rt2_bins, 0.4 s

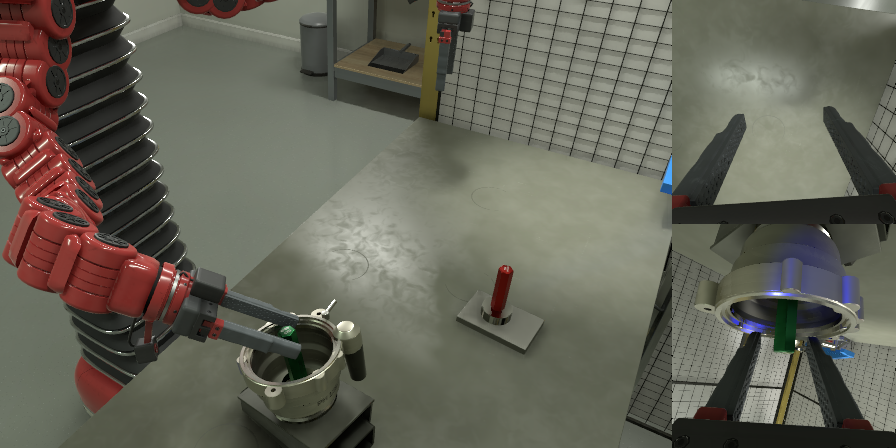R 748 -335 173, 74 48 -46, -61 77 -18, 46. L 651 355 238, 0 0 -100, -21 98 0, 80. Camera 1054 -709 713, -42 67 -61, 85 53 -1

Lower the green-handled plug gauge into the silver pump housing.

0 101 119 178 128 128 128 107 128 128 128 128 128 128 0
